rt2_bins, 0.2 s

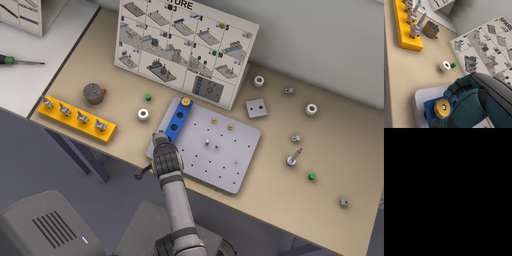R 293 170 66, -1 0 -100, 80 60 -1, 42, tips 13 12 105, 18 66 105, 3 66 105. Base. Camera 9 -63 1126, 34 16 -93, 44 -90 1

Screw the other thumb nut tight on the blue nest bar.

0 127 128 128 128 128 199 121 128 128 128 128 128 128 128 128 128 128 128 128
